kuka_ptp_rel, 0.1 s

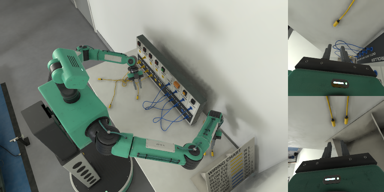R joints 76 50 -96 65 72 -107 154, 584 -554 906, -47 -43 -77, 67 -74 0, 30. L joints 58 42 -71 99 102 -70 -64, 529 94 926, -23 -60 -77, 94 -35 0, 31. Torso joints 692. Base. Camera -26 -627 2127, 37 43 -82, 77 -64 0

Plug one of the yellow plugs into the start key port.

L: PTP_REL {A1 0.26, A2 -0.87, A3 -0.12, A4 -1.08, A5 0.80, A6 -2.11, A7 -3.03}
